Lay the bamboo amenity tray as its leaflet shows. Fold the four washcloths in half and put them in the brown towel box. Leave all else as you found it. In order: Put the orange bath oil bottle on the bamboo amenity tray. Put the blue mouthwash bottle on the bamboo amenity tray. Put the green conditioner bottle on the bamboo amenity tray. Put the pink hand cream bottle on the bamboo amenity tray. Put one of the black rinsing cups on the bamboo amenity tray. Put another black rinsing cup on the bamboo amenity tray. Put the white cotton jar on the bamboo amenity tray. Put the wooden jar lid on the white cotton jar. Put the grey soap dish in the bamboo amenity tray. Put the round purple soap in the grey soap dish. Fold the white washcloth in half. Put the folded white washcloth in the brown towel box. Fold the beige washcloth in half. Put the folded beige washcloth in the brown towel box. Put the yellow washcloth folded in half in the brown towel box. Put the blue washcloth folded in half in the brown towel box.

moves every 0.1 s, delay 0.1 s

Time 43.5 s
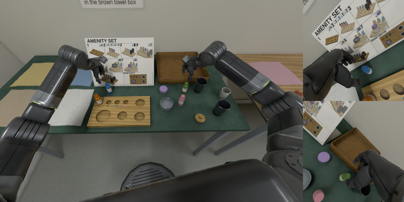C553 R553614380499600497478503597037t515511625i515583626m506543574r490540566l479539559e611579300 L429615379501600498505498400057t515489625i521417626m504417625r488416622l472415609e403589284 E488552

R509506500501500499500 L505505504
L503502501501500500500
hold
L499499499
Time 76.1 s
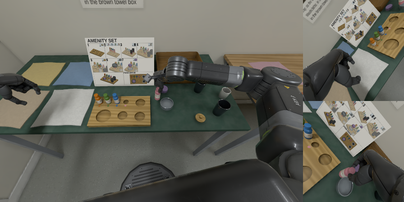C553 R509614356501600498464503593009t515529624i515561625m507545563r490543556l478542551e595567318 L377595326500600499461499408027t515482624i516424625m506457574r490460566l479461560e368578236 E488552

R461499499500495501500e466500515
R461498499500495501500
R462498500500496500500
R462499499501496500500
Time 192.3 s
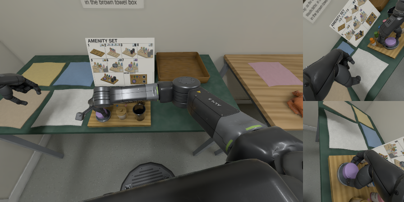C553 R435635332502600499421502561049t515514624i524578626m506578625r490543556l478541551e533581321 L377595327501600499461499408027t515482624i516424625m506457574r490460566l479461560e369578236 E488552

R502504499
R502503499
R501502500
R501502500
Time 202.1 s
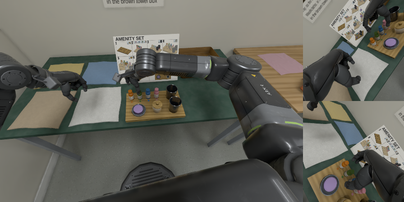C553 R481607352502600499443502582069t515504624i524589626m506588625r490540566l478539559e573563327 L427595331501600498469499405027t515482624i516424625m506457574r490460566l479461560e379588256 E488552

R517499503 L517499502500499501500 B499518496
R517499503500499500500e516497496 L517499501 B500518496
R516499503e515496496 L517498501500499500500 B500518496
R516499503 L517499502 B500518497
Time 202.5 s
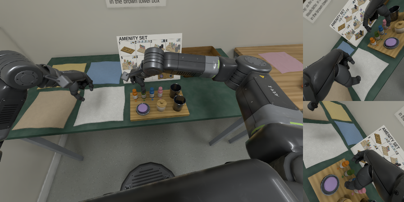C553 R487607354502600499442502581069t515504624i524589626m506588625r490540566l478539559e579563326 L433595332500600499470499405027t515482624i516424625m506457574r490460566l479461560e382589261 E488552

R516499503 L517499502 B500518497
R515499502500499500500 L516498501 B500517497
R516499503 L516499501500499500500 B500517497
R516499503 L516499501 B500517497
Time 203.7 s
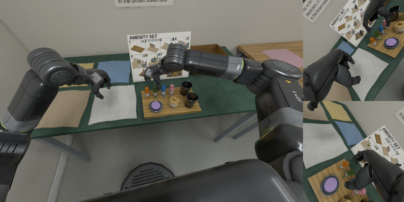C553 R505607358502600498439502579069t515504624i524589626m506588625r490540566l478539559e595562319 L452595335501600499473499404027t515482624i516424625m506457574r490460566l479461560e393591274 E488552

R513499503 L514499502 B500516497
R513499503 L513499501500499500500 B500516497
R512499502 L513499501 B500515497
R513498502500499500500 L513499501 B500514497
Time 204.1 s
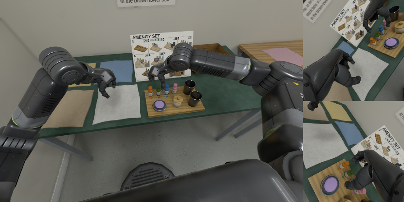C553 R511607360502600498439503579069t515504624i524589626m506588625r490540566l478539559e599562316 L458595336501600499474499403027t515482624i516424625m506457574r490460566l479461560e397591278 E488552

R513499503e510495494 L514499501 B500514497
R513499503 L513499501500499500500 B499514497
R511499503 L512499502 B499514497
R512499502 L512499501 B500514497
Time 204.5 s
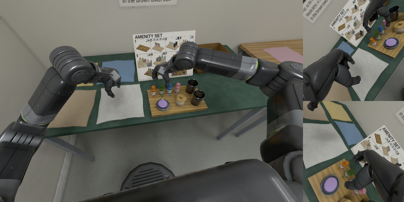C553 R515608361502600498438503578069t515504624i524589626m506588625r490540566l478539559e603560314 L462595337501600499475499403027t515482624i516424625m506457574r490460566l479461560e400591281 E488552

R511499502500499500500 L511499501 B500514498
R510499502 L510499502500499500500 B500513498
R510499502 L510499501 B500512498
R510498502 L511498500 B500512497
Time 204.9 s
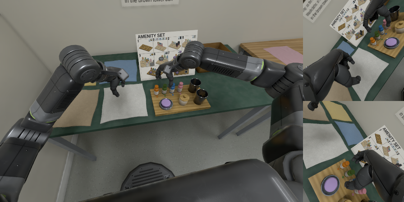C553 R520607362502600498437503578069t515504624i524589626m506588625r490540566l478539559e606560312 L467595338501600499475499403027t515482624i516424625m506457574r490460566l479461560e404591284 E488552

R510499502 L510499501 B500512497
R509498501500499500500 L510499501 B500511498
R508499501 L508499501 B500510498
R508499502 L509499501500499500500 B500510498
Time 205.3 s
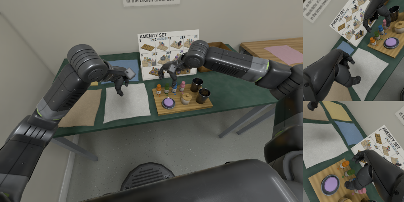C553 R524607364502600498437503577069t515504624i524589626m506588625r490540566l478539559e608560309 L471595339501600499476499403027t515482624i516424625m506457574r490460566l479461560e407591286 E488552

R508499502 L509499501 B500510498
R508498502 L508499500 B500510498
R506498501 L507499500 B500509498
R506499501 L506499500 B500508499
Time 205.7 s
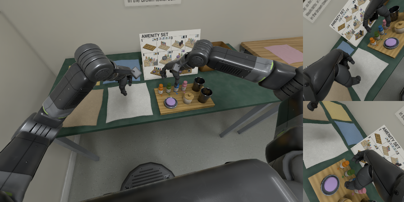C553 R527607365502600498437503577069t515504624i524589626m506588625r490540566l478539559e610560308 L475595339501600498477499403027t515482624i516424625m506457574r490460566l479461560e410590288 E488552

R506499501501499500500 L506499501 B500508499
R506499501 L506499500 B500508499
R505498500 L505499500 B500507498
R504499500 L504499500 B500506499
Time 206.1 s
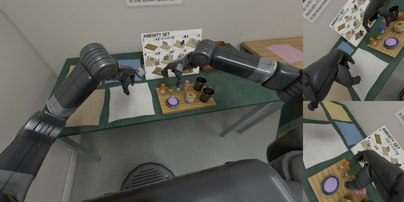C553 R530607366502600499436502577069t515504624i524589626m506588625r490540566l478539559e611560306 L478595340501600498477499403027t515482624i516424625m506457574r490460566l479461560e413590290 E488552

R504499501 L505499500500499500500 B500506499
R504499501 L504499500 B500505499
R503498500 L503499500 B500505499
R503499499 L503499499 B500504499
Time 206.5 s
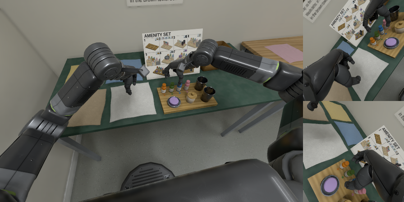C553 R532607366502600499436502577069t515504624i524589626m506588625r490540566l478539559e612560305 L479595340501600498477498403027t515482624i516424625m506457574r490460566l479461560e414590291 E488552

R503499499 L503499499 B500504499
R502499500 L502499499 B500503499
R502499500 L502499500 B500503500
R501499500500499500500 B500502500
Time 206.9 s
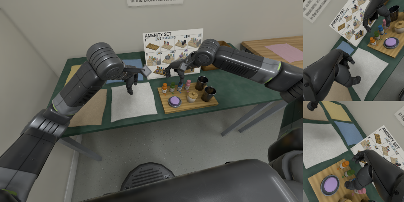C553 R533607367502600499436502577069t515504624i524589626m506588625r490540566l478539559e613560305 L481595341500600498477498403027t515482624i516424625m506457574r490460566l479461560e415590291 E488552

B500502500
R500498499 L500499499
hold
hold
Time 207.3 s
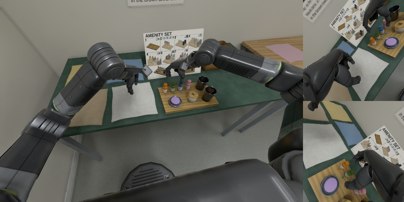C553 R533607367502600499435502576069t515504624i524589626m506588625r490540566l478539559e613560304 L481595341501600498477498403027t515482624i516424625m506457574r490460566l479461560e416590291 E488552

hold
hold
R499499499
L499498498
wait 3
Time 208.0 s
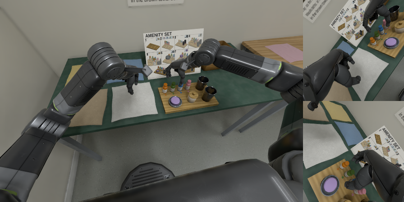C553 R533607367502600499435502576069t515504624i524589626m506588625r490540566l478539559e613560304 L481595341500600498477498403027t515482624i516424625m506457574r490460566l479461560e415590292 E488552

hold
Lt499504501i500495501m500500505
Lt499513501i503485501m499493525
Lt500523500i505477500m498468545
Lt500525498i504477498m501443544
Li503487498m504445526
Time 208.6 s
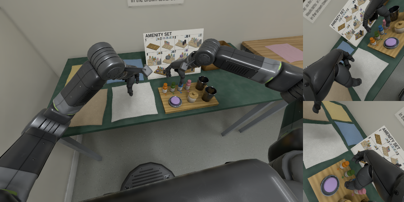C553 R533607367502600499435502576069t515504624i524589626m506588625r490540566l478539559e613560304 L481595341500600498477498403049t515494625i520408626m505452599r490460566l479461560e416590292 E488552

Lt500509498i503493498m500467506
Lm500485499
Lm499494500
hold
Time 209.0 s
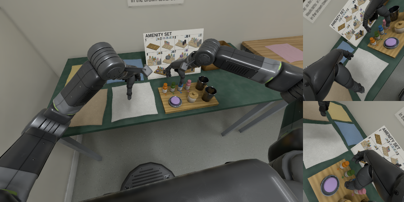C553 R533607367502600499435502576069t515504624i524589626m506588625r490540566l478539559e613560304 L481595341500600498477498403096t515511623i523395624m507397625r490460566l479461560e416590292 E488552

hold
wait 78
R492499499500502500500t500502500i500499500m500498500 L491499502500498500500t500492502i500506502m500502500
R485499499500505500500t500505500i500493500m500495500 L483500505500496500500t500487502i500513502m500508500
R477499499500508500500t500505500i500491500 L473502510500494500500t500483501i500516501m500512500
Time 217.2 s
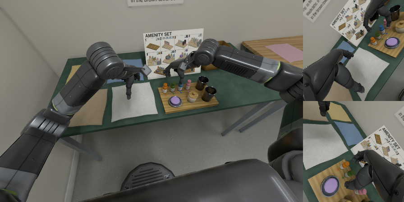C553 R531608367501600499437502577068t515505624i524588626m506587625r490540566l478539559e612560305 L479595341500600498479498402096t515508624i523397625m507395625r490460566l479461560e415590291 E488552

R472500500500509500500t500505500i500496500m500495500 L468504513500494500500m500512500
R469501501500511500500t500505500i500496500m500495500 L463506515500492500500t500490500i501509500m500512500
R468503502500512499500 L462509515501491499500t500494500i501511500m500512500
R467504502500512500500m500499500 L461512516501491500500t500492500i500505500m500512500
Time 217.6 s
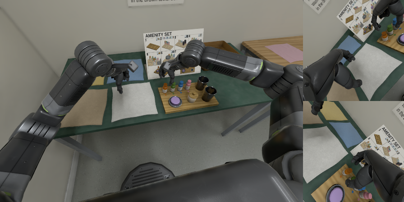C553 R521608367501600498448502585054t515511624i524581626m506581625r490540566l478539559e605561311 L467597347501600498489498401066t515492624i524413626m506410625r490460566l479461560e409590288 E488552

R467505502500512500500t501515499i499492499m500493499r500500498l501500498 L461515516501491500500i500504500m500505500
R469506502501510500500t500501500i500499500m500499500r500500501l501500500 L462520516500491500500i500502500m500505500
R471508502501507500500t500499500i500501500r500500501e472505514 L466526515500492500500t500496500i500505500m500502500
R476517503500504500500e475506511 L474534515500495500500t500499500i500502500
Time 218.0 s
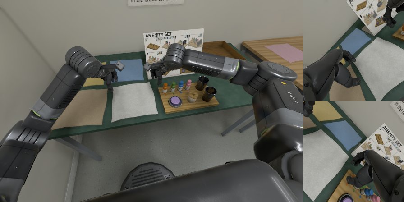C553 R508611368501600498461502592043t516519624i524576625m506577625r490540565l479539559e593564319 L452605354501600498501498400052t515486624i524419626m506419625r490460566l479461560e402592282 E488552

R482526505i500502500 L484540513501497500500t500495499i500503499m500503499
R488534504 L492543510t500501500i500499500m500501500
R493536502 L497541508
R495535500501500500500 L499539505
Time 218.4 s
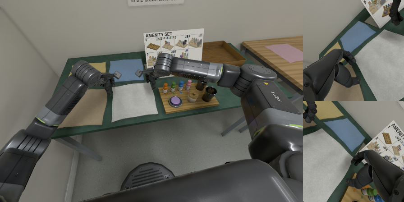C553 R501624370501600497464503593050t515514624i524579625m506579625r490540566l479539559e584570322 L445623360502600499505499400048t515484624i524421625m506421625r490460566l479461560e401599275 E488552

R496532499 L501535502
R497528499 L501531500
R498524499 L501527499e502507494
R499520499 L501523499
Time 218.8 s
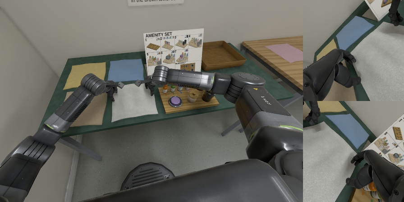C553 R500635371501600498464503593050t515514624i524579625m506579625r490540566l479539559e582576321 L445636361501600499505499400049t515485624i524421626m506421625r490460566l479461560e403603273 E488552

R500517499 L500519499
R500513499e497504500 L501515499
R499509499 L501510499500500500500
R499504499
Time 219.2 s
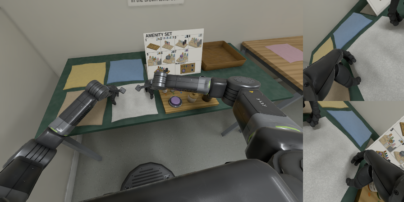C553 R499642370501600498463502593050t515514624i524579625m506579625r490540566l479539559e581579320 L446643361501600499505499400049t515485624i524421626m506421625r490460566l479461560e403605271 E488552

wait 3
L500499499
hold
L499499499
R499499499 L498499499
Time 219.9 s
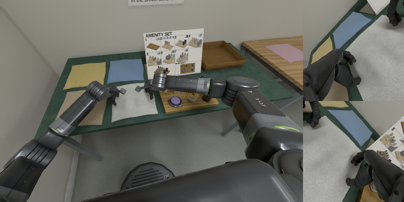C553 R499643370501600498464502593050t515514624i524579625m506579625r490540566l479539559e580579320 L446644361501600499505499400049t515485624i524421626m506421625r490460566l479461560e403605271 E488552

hold
L500499499
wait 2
L500500499
R500501499 L500501499
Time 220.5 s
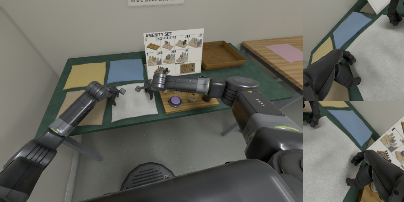C553 R499643370501600498464502593050t515514624i524579625m506579625r490540566l479539559e580579320 L445644361501600499505499400049t515485624i524421626m506421625r490460566l479461560e403605271 E488552

R500502499 L500502499
R500503499 L500502499
R500502499 L500503499
R501502499 L500503499
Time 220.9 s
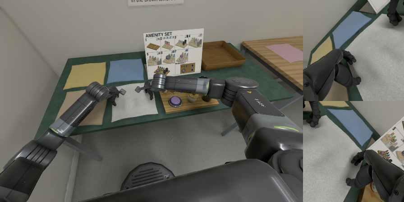C553 R499644370501600498464502593050t515514624i524579625m506579625r490540566l479539559e580580320 L445645361501600499505499400049t515485624i524421626m506421625r490460566l479461560e403606270 E488552

R501502499 L500502499
R500503499 L500502499
R500503499 L500502499
R500503499 L500503499
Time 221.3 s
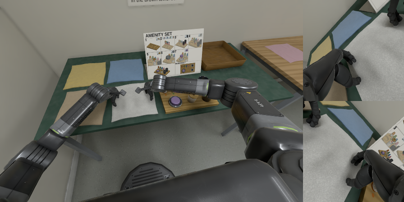C553 R499646370501600498464502593050t515514624i524579625m506579625r490540566l479539559e580581320 L445647361501600499505499400049t515485624i524421626m506421625r490460566l479461560e403606270 E488552

R500503499 L500503499
R500503499 L500503499
R500503499m500501500 Lm500499500
hold
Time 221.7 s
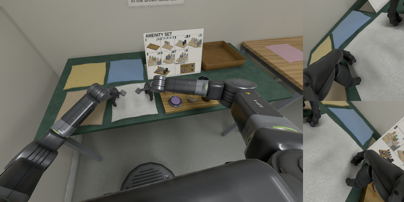C553 R499647371501600498464502593050t515514624i524579625m506579625r490540566l479539559e579581321 L445647361501600499505499400050t515486624i524421626m506421625r490460566l479461560e404606270 E488552

R500503499 L500503499
Rt500501500
Ri500501500
hold
Rm501502501 Lt501501500
hold
Lm500498501
Rt500503500i500498500m500498500 Lt501497500i500503500m500502501
Rt500505500i500495500m500495500 Lt500495500i500505500m500504500
Lm500505500
Ri500495500m500495500 Li500505500m500505500
Rt500501500i500495500m500495500 Lt500495500i500506500m500505500
Ri500495500m500495500 Li500506500m500505500
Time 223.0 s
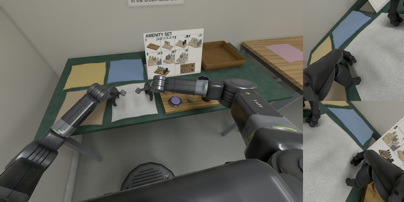C553 R499646371501600498464502593047t515514624i524576625m506577625r490540566l479539559e579581320 L445647361501600500505500400046t515485624i524424626m506423626r490460566l479461560e404606270 E488552

R501503498i500495500m500494500 Lt500495500i500507500m500501500
Rt500501500i500494500m500499500 Lt500494500i500507500
Ri500494500 Li500508500
Ri500493500 Li499504499
Ri500492500 Lt501494500
Rt500510499i499493498m500495499r500500499 Lt501494500
Rt502526495i498485495m499487496r500500497l500500498 Lt501493500
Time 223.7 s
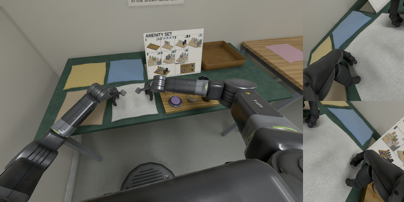C553 R499646371501600499464501593046t515513625i524571627m507576626r490540566l479539559e579581320 L445647361501600500505500400042t514482625i524428626m507424626r490460566l479461560e404606270 E488552

Rt503540488i497478492m499480493 Lt501491498i500506499m500504499
Rt504539486i497479493m499481493r500500497l500500497 Lt502475494i499514497m499512497r500499498l500500498
Rt503526489i498485495m500486495r500500497 Lt504461486i498521494m499519494r500500497
R500501500t502520491i498487496m500489496r500500497l501500498 L500502498t505462484i497521493m499519493l501500497
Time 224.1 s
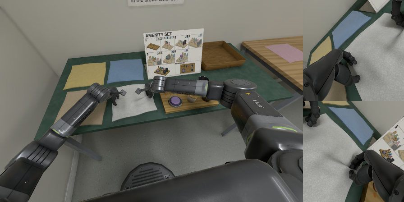C553 R499647371501600498464502593003t517540619i522556622m506560621r490540563l479540557e579582320 L445647361501600499505499400032t515476624i524431625m506427625r490460565l479461559e404606270 E488552

Rt502521490i498486495m499488496r500500497l501501498 L500502498t503475488i498517494m500514495r500500497
R501502499t502523489i498485495m499487496r500500497l500501498 Lt503482491i498516494m500511496r500500497l501499497
Rt503525488i498484494m499487495l500500498 Lt503482491i498517494
Rt503526487i498482493m500486494r500501497l500500498 L500503498t502481490i497518494m499512496r500500497l500500498
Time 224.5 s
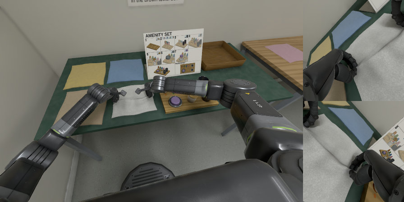C553 R499647371501600498463502593002t517539620i521554623m506558622r490540560l479540554e579582320 L445647361501600500505499400000t517454618i524440624m506440622r490460561l479461555e404607270 E488552

Rt503527487i498482493m499485494l500500498 Lt502480489i497519493m499512495l500500498
Rt503528486i498481492m499485493 Lt502478489i496520493m499513495r500499497l500500498
Rt502530486i494482493m498484493r499501499l500501499 Lt503477488m500513494l500499498
Rt502532484l500501499 Li496520492m500513494
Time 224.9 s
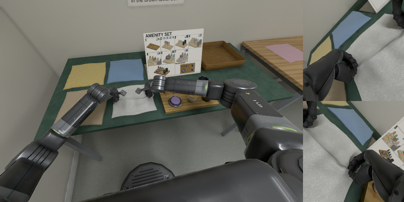C553 R499647371501600499464502593000t518538621i527551624m505555623r491541557l479540552e579581320 L445647362501600500505500400000t517455619i524441625m505441622r491460559l479460553e404607270 E488552

Ri493482492m498485493r499501499 Lt504475487i498522491m500514494r499499498l500499499
Rt503534483i494480491m496485493r500501499l500501499 Ll500499499
Ri494479490m496485492 Lt504475486m499515493r499499499
Rt503535482m496485492r500501499 Lt503474485i497523490m498516492r500498499l500499499
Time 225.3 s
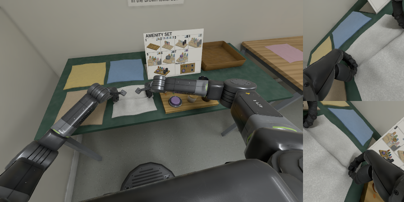C553 R499647371501600499463502593000t518537622i524551625m509553623r490542556l478542551e579581321 L445647362502600500505500400000t517454620i522442626m507442623r490458557l479459552e404607271 E488552

Rt503536481i493479490m498484491 Lt503473485
hold
Li497524490m503512494
Rt503537480i493479489m500486491
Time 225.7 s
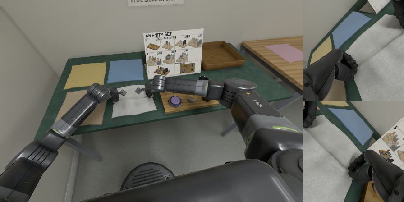C553 R499646371500600498463502593000t517537623i524550626m505549623r490543556l478542551e579581321 L445647362502600500505500400000t517454621i522441626m501447622r490457556l478458551e404607271 E488552

R501504499 L499504498t503473484
R501501498 L500502497t502472483i496525489m500513493
R500497498 L501498497i495525489
R500492498 L500493497
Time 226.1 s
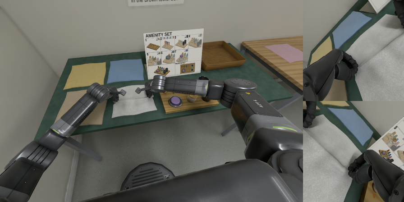C553 R499646371501600498463502593000t517537623i524550625m505549623r490543556l478542551e579581320 L445646362501600500505500400000t519454621i523442627m506446623r490457556l478458551e404606270 E488552

R500486498 L500488497t500474484i495524489m497511494
R500481499m499486492 L500482499t502477486i494522490m499504499
R500478499 L501478500
R500502499 L500502498t502477486m499503499
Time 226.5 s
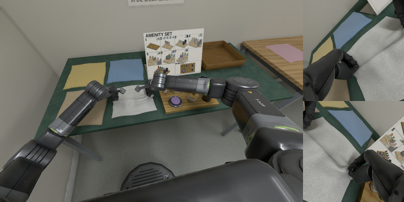C553 R499641370501600498464502593000t517538623i524550626m506548623r490543556l478542551e580578321 L445641361501600499505499400000t518448619i526447626m506457618r490457556l478458551e403604271 E488552

Rt503537480i492479489 L500511498t502476486i492521490m499504499
Rm498486491 Li492521490m499504498
hold
Rt503537480 Lt504478486
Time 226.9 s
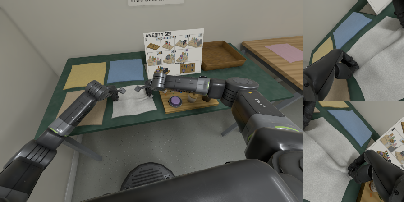C553 R499643370501600498464502593000t518538623i525550626m506549623r490543556l478542551e580580320 L445643361501600499505499400000t516446619i525450625m505458618r490457556l478458551e403606270 E488552

Lt504479486
L502499497t502490494i496510495m500497502r500501502l500501501
L504499496t500514503i499495499m501483506r500501503l501501503
Rt503537480m499487492 L503499496t499530506i499481500m502477507r500503508l501502507
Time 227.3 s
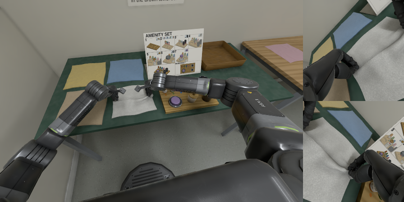C553 R499643370501600498464502593000t518539623i525550626m506547622r490543556l478542551e580580320 L446643360501600499505499400000t516446619i525449625m505458618r490457556l478458551e403606270 E488552

Lt499531506i499482500m502474508r500502505l500501505
Lt498528506m501478507r500501503
Rt503537479m499487492 Li500494500m499490502r500500502l500500502
R500500499i491478489 L500501499t500504500
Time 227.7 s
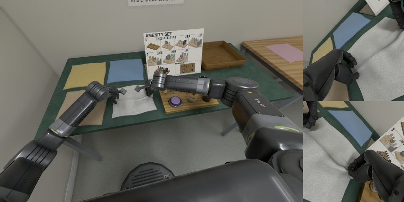C553 R499643370501600498464502593000t518539624i525550626m505546622r490543556l478542551e580580320 L446643359501600499505499400029t515475625i524430625m507432625r490460562l478460557e403606270 E488552

R500502499 L500502499r500500502
R500504499 L501504499m500499500r500500502l500500501
R500504499t503538479 L501504499r500500502
L500503499
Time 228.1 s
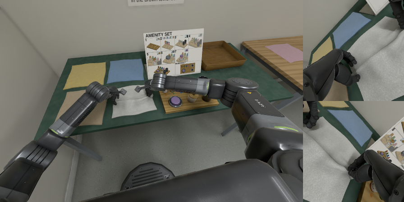C553 R499644370501600498464502593000t518539624i525549625m506546622r490543556l478542551e580581320 L446644360501600499505499400034t515478624i524429625m506429626r490460565l478460558e404606270 E488552

Ll501501501
hold
hold
R500500498 L501500499
R500501498
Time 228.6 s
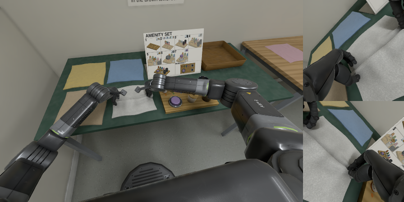C553 R499644370501600498464502593000t518539624i525550626m506546623r490543556l478542551e580581320 L446645359501600499505499400034t515478624i524429625m506429625r490460566l479461560e404607270 E488552

R500502499 L500501499
L500502500
R500501499 L500502499
L501502499
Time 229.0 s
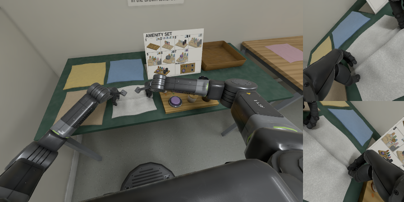C553 R499645370501600498464502593000t518539624i525550626m506546622r490543556l478542551e579581320 L446646360501600499505499400034t515478624i524429625m506429625r490460566l479461560e404607270 E488552

L500501499
R500501499 L500502499
L500502499
L500502499
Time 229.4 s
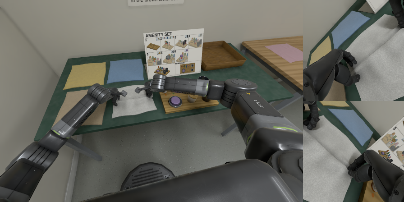C553 R499645370501600498464502593000t518539624i525550626m506546622r490543556l478542551e579581320 L446647360501600499505499400034t515478624i524429625m506429625r490460566l479461560e404607269 E488552

hold
hold
Rt502532483i493483492m499491494r500500501l500499501 L500502499t500506500i500493500m501493500
Rt499509496i498502499m500509501r500498503l501498502 Lt500513500i499486500m501486500
Rt497480501i501525502m501529503r500498506l501499505 Lt500521499i499478499m501478499
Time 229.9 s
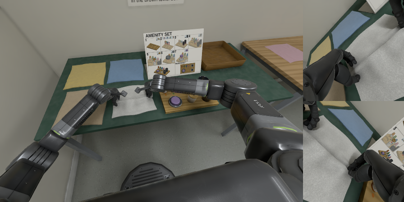C553 R499645370501600498464502593000t518539624i525550626m506546622r490543556l478542551e579581320 L447647360501600499505499400037t515479624i524427625m506427625r490460566l479461560e404607270 E488552

Rt497471501i500534501m500533503r500498509l501498505 Lt500529498i499472498m500473498
Rt498465501i499527499m500531502 Lt500529497i499473497m500473497
Rt499482499i496523495m500526499l500500502 Lt500523497i500481497m499480498
R501500500t500495499i496515495m500520499r500500502l500500502 Lt500514497m499488499
